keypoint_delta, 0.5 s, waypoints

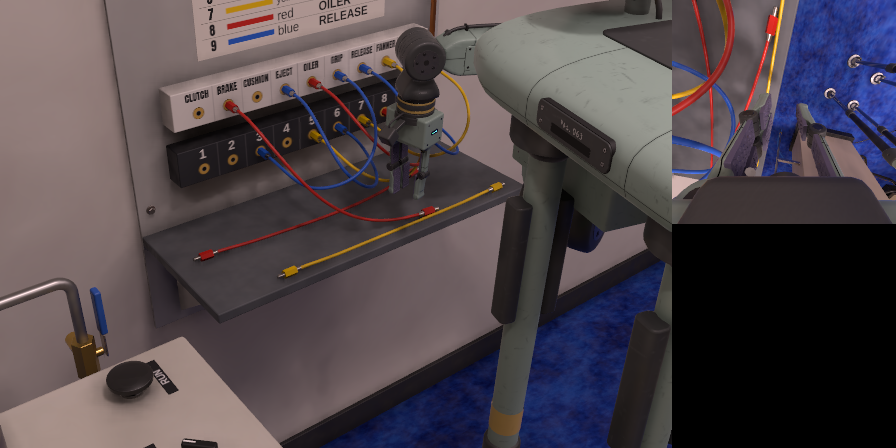R 124 716 1283, -3 100 5, 75 6 -66, 30. Base. Camera 1637, 0 53 85, 100 1 0

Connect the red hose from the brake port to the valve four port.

R530573555512498514489500495 B500500500
